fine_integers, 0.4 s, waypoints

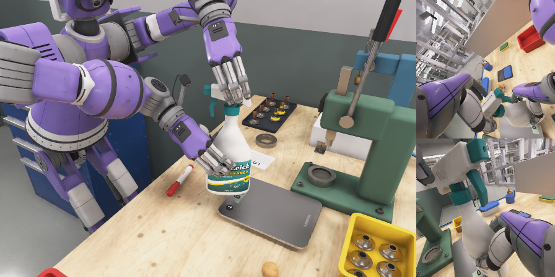R 567 -70 149, 52 51 -69, 70 -72 0, 51, tips 14 15 124, 20 81 125, 4 80 125, -13 76 122. L 574 -66 311, 29 18 -94, -53 85 0, 54, tips 15 -12 124, 21 -81 125, 4 -82 125, -12 -83 122. Camera 830 -589 555, -44 73 -52, 86 51 0
56710,-7000,14901,-24461,-9917,-10583,5065,1394,1491,12425,2025,8149,12546,370,7964,12516,-1272,7613,12162,57390,-6552,31132,-7703,26923,1391,5436,1537,-1207,12400,2095,-8112,12520,418,-8175,12483,-1227,-8252,12154

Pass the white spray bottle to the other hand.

56619,-7021,15117,-24447,-9919,-10615,3615,1987,5991,10833,2049,5186,11852,388,6490,12128,-1250,7162,12084,56980,-6450,31132,-7707,26915,1386,3896,1541,-2025,12403,2093,-7227,12521,421,-7403,12485,-1225,-7383,12156
